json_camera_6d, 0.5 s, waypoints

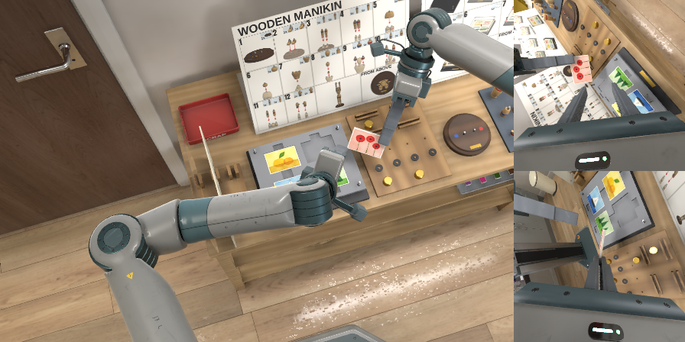R 287 -74 1166, -19 79 58, 28 -52 81, 4. L 175 -15 1142, 31 -27 91, -25 90 35, 60. Base. Camera 1233, -5 -35 -94
{"right": {"position": [0.287, -0.074, 1.166], "rotation": [-0.941, -0.315, 0.120, 0.278, -0.523, 0.806], "gripper": 0.004}, "left": {"position": [0.175, -0.015, 1.142], "rotation": [0.915, 0.340, -0.216, -0.251, 0.901, 0.354], "gripper": 0.060}, "base": [0.000, 0.000, 0.000]}

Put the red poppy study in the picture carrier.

{"right": {"position": [0.259, -0.053, 1.160], "rotation": [-0.880, -0.428, 0.206, 0.370, -0.344, 0.863], "gripper": 0.000}, "left": {"position": [0.209, -0.029, 1.143], "rotation": [0.874, 0.438, -0.212, -0.305, 0.832, 0.463], "gripper": 0.060}, "base": [0.000, 0.000, 0.001]}
